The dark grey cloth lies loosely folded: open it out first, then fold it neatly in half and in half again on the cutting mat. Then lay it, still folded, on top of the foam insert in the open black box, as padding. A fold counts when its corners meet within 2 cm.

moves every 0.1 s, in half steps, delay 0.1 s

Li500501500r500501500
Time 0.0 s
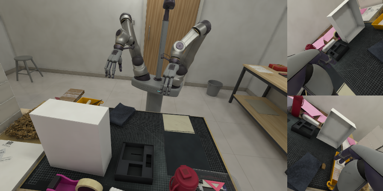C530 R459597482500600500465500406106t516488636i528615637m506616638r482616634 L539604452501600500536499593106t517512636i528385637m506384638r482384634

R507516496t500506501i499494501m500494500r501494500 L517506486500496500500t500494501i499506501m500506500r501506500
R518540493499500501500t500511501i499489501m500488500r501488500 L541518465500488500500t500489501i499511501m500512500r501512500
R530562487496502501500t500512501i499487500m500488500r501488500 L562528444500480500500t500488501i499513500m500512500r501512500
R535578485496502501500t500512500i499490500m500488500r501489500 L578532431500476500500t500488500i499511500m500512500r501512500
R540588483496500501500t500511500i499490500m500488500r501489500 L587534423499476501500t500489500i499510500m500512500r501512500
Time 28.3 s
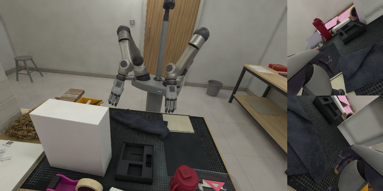C530 R461639462476596514487512402050t516518637i525584638m505584638r485585634 L545637445500600500499500600042t516478637i525419638m505419638r485418634

R494492511476530465500
R496496507486518477500
hold
hold
hold
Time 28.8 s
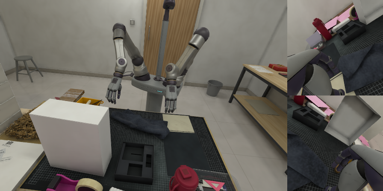C530 R461638464500600500468500405050t516518637i525584638m505584638r485585634 L545638445500600500499500600042t516478637i525419638m505419638r485418634

R503524494497500500500 L489524500499504501500t500496500i500504500m500504500r500505500
R504548490496500501500 L477550500497506500500t501491499m500502500
R504560490496502501500 L473562498497508500500t500498500i500501500r500502500
R504558490493502501500 L473562498494508500500t500496499i500502500m500501500r500501500
R503554494487500504500 L480556500492504500500t501486497i499508499m500505499
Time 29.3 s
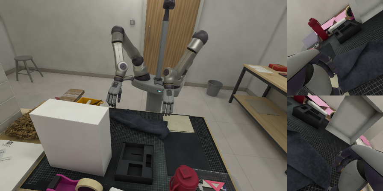C530 R462648462499600497467497406050t516518637i525584638m506584638r485585634 L541648445500600498504502600035t517473636i525422638m505421638r486422634

R501546499483500506500 L489548503490502501500t500498500i500501500m500501500
R501534501483500506500 L496538501490500501500t501492498i500505499m500503499
R501526501484500504500 L499530501490500501500t499509502i500496501m500499501
R501514501 L501516501
hold
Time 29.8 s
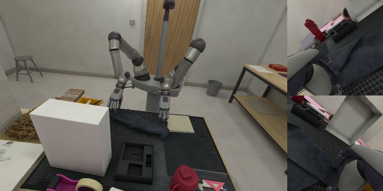C530 R462657461494599484467483407050t516518637i525584638m506584638r485585634 L538658445500599489505511599023t517466635i524427637m506425637r486423634

hold
hold
R500502500 L500502500
R500508500 L499506501
R500512500 L500510500
R499512501 L500512500
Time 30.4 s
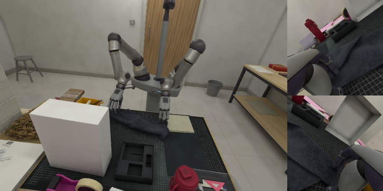C530 R462659461494598483467482407050t516518637i525584638m506584638r485585634 L538660445499599489505511599034t516473637i525423638m506423638r486423634

R499510501 L500512500
R500510500 L500512500
R500500500 L500498500
hold
L500498500
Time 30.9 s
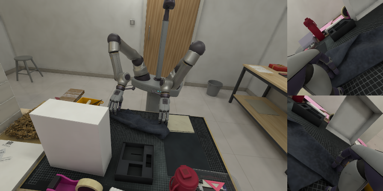C530 R462660461494598483467483407050t516518636i525584638m506584638r485585634 L538661445499599489505511599034t516474637i525423638m505423638r486423634

hold
hold
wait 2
L500504500
L500510500
L500512500
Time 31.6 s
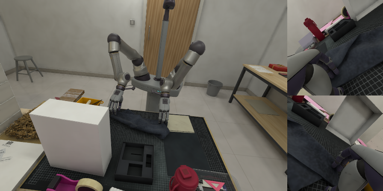C530 R462660461494598483467482407050t516518637i525584638m505584638r485585634 L538662445499599489505511599034t516474637i525423638m506423638r486423634

L500500500
Lt501500500
hold
hold
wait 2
R499502496508500497500t500502500i500497500m500497500r500497500 L501502496503500500500t500497500i500504500m500503500r500503500
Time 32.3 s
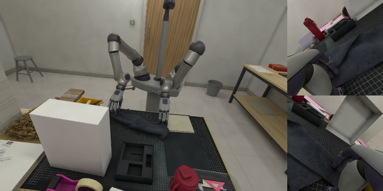C530 R462660461494598483467482407050t516518637i525584638m506584638r485585634 L538662445499599489505511599034t517474637i525423638m506423638r486423634

R497502492514498494500t500505500i500495500m500495500r500495500 L500502492508500500500t500495500i499506500m500506500r500505500
R497500492508498497500i499495500m500495500 L500502492506500500500i499506500r500505500
R499500496t500504500i499495500m500495500r500495500 L499502493t500495500i499506500m500506500r500505500
R500500494499500501500t500503500i499495500m500495500r500495500 L500502494497500500500t500496500i499506500m500505500r500505500
R499500493t500503500i499494500m500495500r500495500 L500500494496500501500t500496500i499506500m500505500r500505500
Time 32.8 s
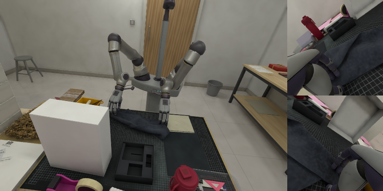C530 R462660460496599490468489406040t516523637i525579638m506579638r486580634 L538662443499600492505508600022t517469637i524430638m505430638r486428634

R499500493t500504500i499494500m500495500r500495500 L500500494496500501500t500496500i499506500m500505500r500505500
R497500494501500499500t500504500i499494500m500495500r500495500 L500502494497500500500t500496500i499506500m500505500r500505500
R497500494506500497500t500504500i499494500m500495500r500495500 L499500496501500499500t500496500i499506500m500505500r500505500
R497498492511500497500t500504500i499494500m500495500r500495500 L500500497506500500500t499495500i499507500m500505500r500505500
R496496490516500496500t500504500i499494499m500495500r500495500 L500500497508500500500t499495500i499507499m500505500r500505500
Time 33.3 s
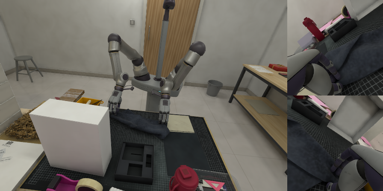C530 R461660458497600491468490406027t516528637i524570638m505571638r486572634 L538662442499599490505510599008t517463637i523439639m505437638r487436634

R496498490518500493500t500504500i499493499m500495500r500495500 L501500496510500499500t500495500i499507498m500505500r500505500
R496498490520500492500t500504500i499494500m500495500r500495500 Lt500494499m500505500r500505500
R499498490520500494500t500505500m500495500r500495500 L500500500503500500500t500496499m500505499r500506500
R499498493513500496500t500505500i500495500m500495500r500495500 Li500503499m500501500
Rt500505500i499494500m500495500r500495500 Lt502482494i499510496m500504497
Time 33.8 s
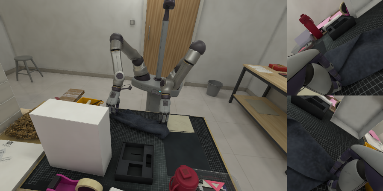C530 R460659456503600508468509406013t517534637i523562638m506563638r487564634 L538662441500600496505504600001t516461638i523443638m505444638r488444634

Rt500505500i499494499m500495500r500495500 Lt504469488i499518493m500507496
Rt500506500i499493499m500495500r500495500 Lt505461481i498523489m500511494
Rt500507499m500495500r500495500 Li498524489
R500496500m500495500r500495500 L501496499t505462481
R499476496497500503500t502512497i499494498m500497499 L501470493506500500500
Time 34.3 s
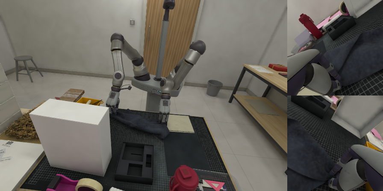C530 R460659456504599510468511406004t515536638i523556638m505557638r488556634 L538662441500600496505504600000t516459637i523444638m505445637r488447634

R497454492494500503500t504526491i499486494m500493496 L500442489510500499500
R497446492493500501500t505539483i498479490m500489493 L497432489511500500500t505462481i498524488
R497452492493500501500t506541481i498477489m500488493 L499442490511500500500
R499472496 L499464493
hold
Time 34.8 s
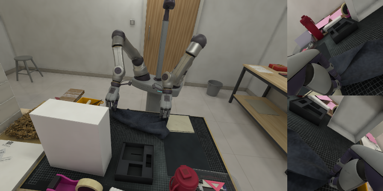C530 R460649454502600505468506405001t515538638i523555638m506556639r488553634 L538649439500600504505496600000t516459637i523444638m506445637r488447634

hold
Rt506540481
hold
Rm500487493
hold
Ri498476488
R499492496499500501500 L500492494
R496466479496498501500 L499466479497500500500
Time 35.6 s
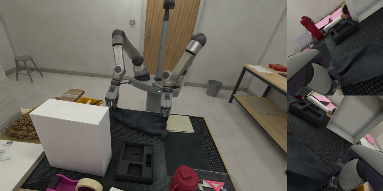C530 R459648454502600505468505405001t515539638i523555638m506556639r488553634 L538648439500600505505495600000t516458637i523444638m506445637r488447634

R494440463492494503500 L494440463
R493424453490494504500 L495424452497500500500
R490416448489494506500 L492416446497500500500
R492412446487492504500 L493412445494500500500
R490412448487494504500 L490412448493500499500
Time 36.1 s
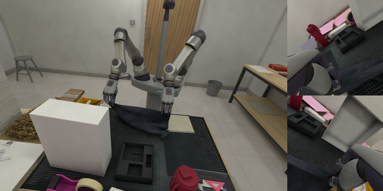C530 R458631443499600497472497404000t515539637i523555638m505556639r488553634 L537631428500600503505497600000t516458637i523444638m505445637r488447634

R490412448483500506500 L492412446490500499500
R490414448479504507500 L490412448487500501500
R490414450476510510500 L492414449484500501500
R490414448473512510500 L490414448480500500500
R489422443473514510500 L487420445480500500500
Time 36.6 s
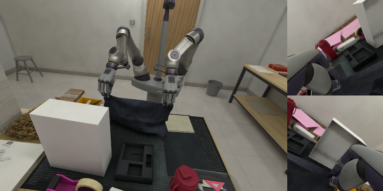C530 R455607428493598480471479407000t515539637i523556638m506556639r488553634 L534607413499600493505507600000t516458637i523443639m506445637r488447634

R487436436473514510500 L486434438480500500500
R488464428472512511500 L485464428480500500500
R488490425475510511500 L485490425482500501500
R489512432479508510500 L489508432484500501500
R490516450483504506500 L490512450487500501500
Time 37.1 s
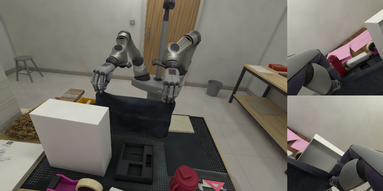C530 R451593410481589459464455418000t515540637i523556638m505557639r488553634 L531593394499597476505524597000t516458637i523443639m506445637r488447634

R493512473492502503500 L493510473
L499502493
hold
L500500500
hold
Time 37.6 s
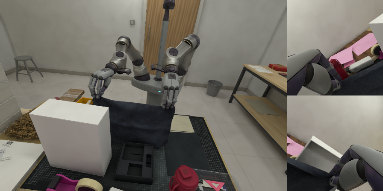C530 R450595403477585453464448423000t515540637i523556638m506557639r488553634 L529595387499595470505530595000t516458637i523443639m505445637r488447634

hold
hold
hold
hold
hold
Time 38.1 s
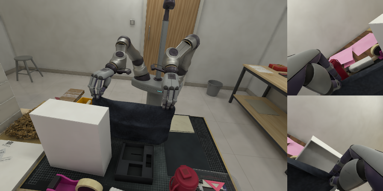C530 R450595403477585453464448423000t515540637i523556638m506557639r488553634 L529595387499595470505530595000t516458637i523443639m506445637r488447634

hold
hold
hold
hold
hold
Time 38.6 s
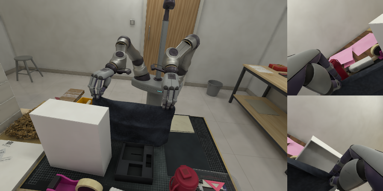C530 R450595403477585453464448423000t515540637i523556638m505557639r488553634 L529595387499595470505530595000t516458637i523443639m505445637r488447634

hold
hold
hold
hold
hold
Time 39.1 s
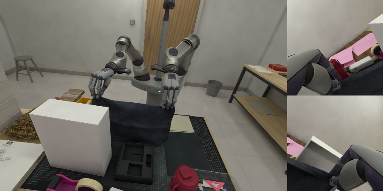C530 R450595403477585453464448423000t515540637i523556638m506557639r488553634 L529595387499595470505530595000t516458637i523443639m505445637r488447634

hold
hold
hold
hold
hold
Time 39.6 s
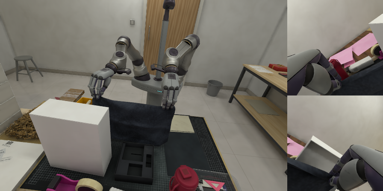C530 R450595403477585453464448423000t515540637i523556638m506557639r488553634 L529595387499595470505530595000t516458637i523443639m505445637r488447634

hold
hold
hold
hold
hold
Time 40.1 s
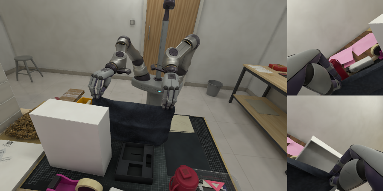C530 R450595403477585453464448423000t515540637i523556638m505557639r488553634 L529595387499595470505530595000t516458637i523443639m506445637r488447634

hold
hold
hold
hold
hold
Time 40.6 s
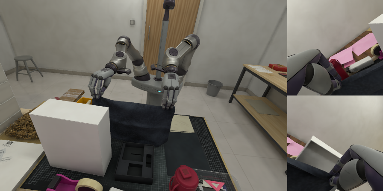C530 R450595403477585453464448423000t515540637i523556638m506557639r488553634 L529595387499595470505530595000t516458637i523443639m505445637r488447634

hold
hold
hold
hold
hold
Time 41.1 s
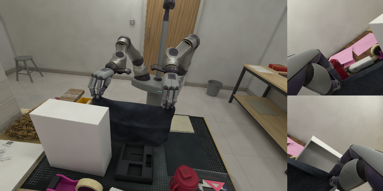C530 R450595403477585453464448423000t515540637i523556638m506557639r488553634 L529595387499595470505530595000t516458637i523443639m506445637r488447634

hold
hold
hold
hold
hold
hold
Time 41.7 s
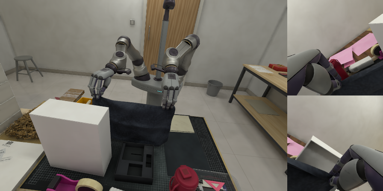C530 R450595403477585453464448423000t515540637i523556638m505557639r488553634 L529595387499595470505530595000t516458637i523443639m505445637r488447634

hold
hold
R503522523504498499500 L504522521503500500500
R507546544507498496500 L510546544
R510558558511498494500 L514560559506500500500
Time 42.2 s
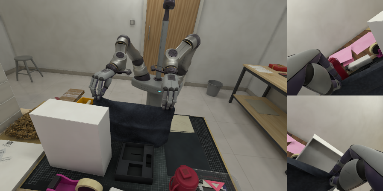C530 R451598406478586454464450422000t515540637i523556638m506557639r488553634 L530598391499596471505529596000t516458637i523443639m505445637r488447634

R511568565516496493500 L515570567508500500500
R511570571516496493500 L514572571507500499500
R511574571516496493500 L515574569507500499500
R512572569516496493500 L515574567508500500500
R511574568517496492500 L515574567508500500500
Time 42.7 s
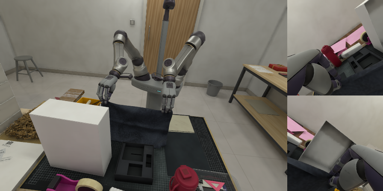C530 R454617425485592465464462415000t515540637i523556638m505557639r488553634 L534617409499597476505524597000t516458637i523443639m505445637r488447634

R510574567516496493500 L514574565508500500500
R511576565516496493500 L513576564510500499500
R510580561516496493500 L513580561511500500500
R510580558514496494500 L513582558513500499500
R511578557514496494500 L513578555513500499500
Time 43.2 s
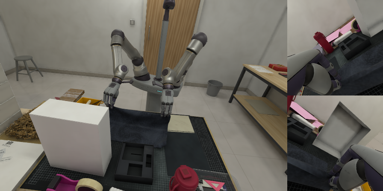C530 R457639443491597478465476409000t515540637i523556638m506557639r488553634 L537639427499599484505516599000t516458637i523443639m506445637r488447634

R511574557514496494500 L513574555511500500500
R508566551514494494500 L511564551510500499500
R507554544513492496500 L510554544508500500500
R507542535511492497500 L508542537506500500500
R506530528508494497500 L506530528504502499500
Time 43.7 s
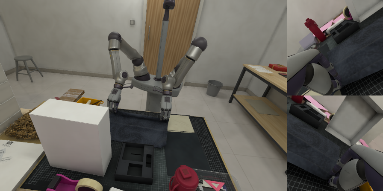C530 R460656457496599489470488405000t515539637i523556638m505556639r488553634 L540656442499600493505507600000t516458637i523443638m506445637r488447634

R503516517506496497500 L504516516
hold
L500500500
hold
Rt506539482i498477489m500487493 L500500500t505463482i498524489
R500500503t504526489i499488494m500497496r499508501 L500500503t504476490i499512495m500500498r499492501
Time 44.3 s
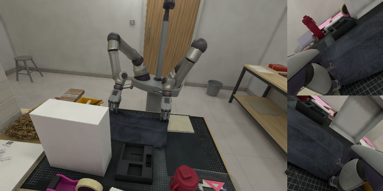C530 R461659460498600492472492404000t515539637i523556638m505556639r488553634 L541659445500600494506506600000t516458637i523443638m506445637r488447634

R501498507t502500497i501511500m500512499r498522502 L501500507t501503499i501490501m500488500r498478502
R501498510t501481500i502523501m500523500r497530500 L501498510t500523500i502474500m500475501r497468501
R501498510t501475500i503527499m500520499r498524500 L501498510t500527500i503473499m500479500r498477500
R501500510m500515499r499511498 L503498508i502481498m500485500r499490498
R500496508t500492500m500509500r500504499 L503496508t500508500i501494499m500491500r500497498
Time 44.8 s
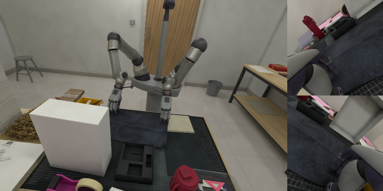C530 R461659462498600492472492404046t516519637i525583638m505580638r485584635 L541659447500600494506506600046t516481637i525416638m505420638r485416635

R499484510i500502500m500505500 L507484510t500501500m500495500
R496470513 L511472511
R496464516t500501500i500499500 L511466511
R493464516i500499500 L511464511
R493470513 L510468510
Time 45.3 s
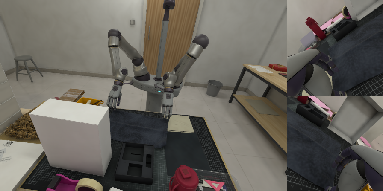C530 R460652466498600492472492404051t516518637i526585638m505585638r485585634 L543652450500600494506506600050t516482637i526415638m505415638r485415634

R494474511 L508474509
R497484506 L504486504
hold
L501500499
hold
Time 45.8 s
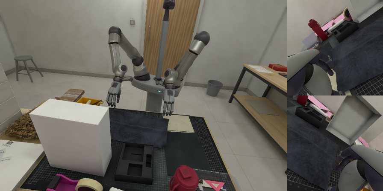C530 R459648467498600492472492404050t516518637i525584638m506585638r485585634 L545648451500600494506506600050t516482637i526415638m505415638r485415634

hold
hold
R511518494504500499500 L501520496503502500500
R523536489508502497500 L501540490506506500500
R521542490 L500546492
R511540494 L500540497500502500500
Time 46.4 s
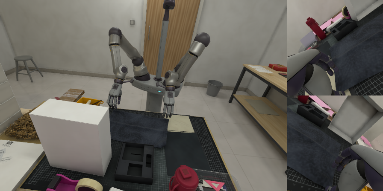C530 R462652466499600495471495404050t516518637i525584638m506585638r485585634 L545652450500600497508503600050t516482637i526415638m505415638r485415634

R506534497 L500532500499502501500
R503526500 L500522500
R500514500 L500512500
hold
L500500500
